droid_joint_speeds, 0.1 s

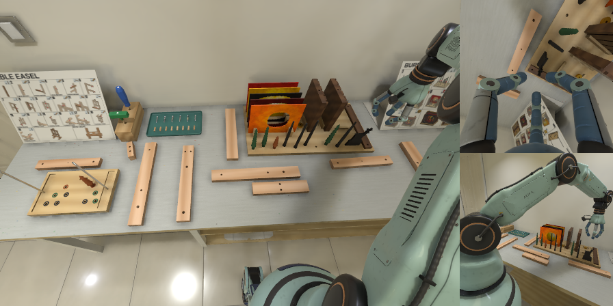R joints 29 44 61 3 70 -36, 553 -309 233, 0 0 -100, 100 10 0, 38, tips 0 -27 147, 23 13 147, -23 14 147. Torso joints 302. Base. Camera 40 213 742, 54 3 -84, 5 -100 0

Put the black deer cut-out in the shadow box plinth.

[-0.05, 0.23, -0.14, 0.00, -0.08, 0.14, 0.71, 0.000, 0.000, 0.000, 0.000, 0.000, 0.000, 0.000, 0.000, 0.000, 0.000, 0.000, 0.000, 0.00]
